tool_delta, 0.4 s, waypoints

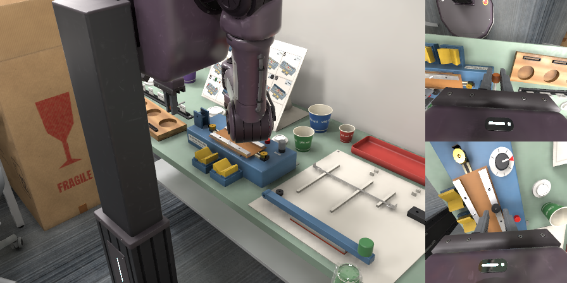R 61 671 1171, 0 100 0, 90 0 44, 31. L -168 638 1255, 0 100 -1, -64 0 77, 17. Base. Camera 779, -3 52 85, 100 6 0

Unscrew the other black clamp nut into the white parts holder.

R505500511500500486500 L500500500500499499483 B500500500
